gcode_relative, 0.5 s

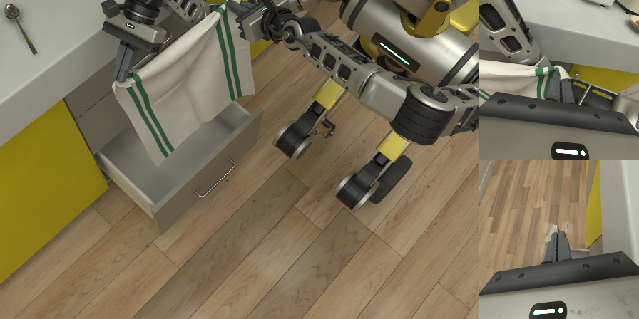R 546 -379 885, 71 19 -68, 25 -97 -1, 2. L 245 -336 883, -9 -89 -44, -100 10 0, 2. Camera 829 137 1765, -33 -22 -92, -68 73 6

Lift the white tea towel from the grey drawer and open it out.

T1 G91 G1 X-0.3 Y0.1 Z8.5 A0.3 B-2.5 C-0.1 S0.0
T2 G91 G1 X0.7 Y3.0 Z-10.0 A0.0 B0.0 C0.0 S0.0
